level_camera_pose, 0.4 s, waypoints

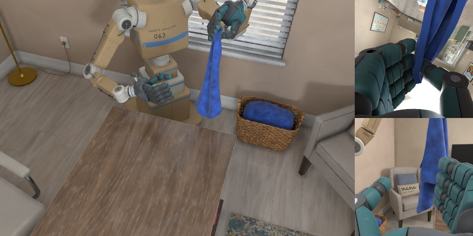R -50 1158 1312, 95 -32 -6, -6 -1 -100, 87, tips 0 -58 180, 43 54 183, 14 54 183, -14 54 183, -43 54 183. L 168 797 1233, -58 16 -80, 78 40 -48, 0, tips 0 18 181, 43 -6 184, 14 -6 184, -14 -6 184, -43 -6 184. Camera 2145, 0 73 68, 100 0 0
R488790578595468494494499400087t500500500i500500500m500500500r500500500l500500500 L542699558442516420578540452000t500500500i500500500m500500500r500500500l500500500

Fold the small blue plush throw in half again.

Ri500499500m500501500l500499500 L544699557458521412591506458001t500472487i500511495m500511495r500511495l500511495
